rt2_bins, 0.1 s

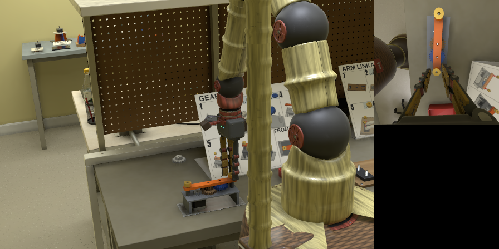R 453 -15 101, -1 0 -100, 100 -6 -1, 32. Base. Camera -763 663 783, 86 -38 -35, -42 -91 -5

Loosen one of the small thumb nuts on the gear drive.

0 128 128 128 128 128 83 193 128 128 128
